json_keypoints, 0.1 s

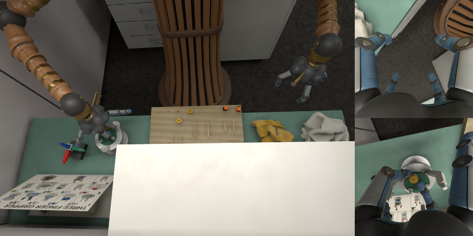R 551 -395 135, 0 0 -100, 81 58 0, 30, tips 0 -25 179, 135 0 167, 0 25 179, -141 0 162. L 340 499 109, 0 0 -100, -1 -100 0, 150, tips 0 85 179, 85 0 179, 0 -84 179, -84 0 179. Base. Camera 861 50 1125, -33 -10 -94, -1 99 -10
{"right": {"points": [551.0, -395.1, 254.9, 530.7, -409.3, 134.9, 571.3, -380.4, 135.0], "thumb": [0.0, -24.9, 178.6], "index": [135.2, 0.1, 166.6], "middle": [-0.5, 24.5, 178.5], "ring": [-141.2, 0.1, 161.8]}, "left": {"points": [340.4, 499.3, 229.0, 339.9, 414.4, 109.0, 341.0, 584.1, 109.0], "thumb": [0.0, 84.9, 179.1], "index": [84.6, 0.4, 179.2], "middle": [0.1, -84.4, 179.4], "ring": [-84.4, 0.0, 179.2]}, "base": [0.0, 0.0, 0.000]}

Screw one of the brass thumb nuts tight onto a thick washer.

{"right": {"points": [551.2, -395.4, 255.2, 538.5, -416.3, 135.1, 563.6, -373.8, 135.2], "thumb": [0.0, -23.9, 178.6], "index": [146.2, 0.1, 157.6], "middle": [-0.4, 24.7, 178.5], "ring": [-146.2, 0.1, 157.8]}, "left": {"points": [340.3, 499.0, 229.3, 339.8, 413.9, 109.3, 341.0, 584.1, 109.3], "thumb": [0.0, 85.1, 179.1], "index": [84.5, 0.3, 179.2], "middle": [0.1, -84.7, 179.4], "ring": [-84.7, 0.0, 179.2]}}
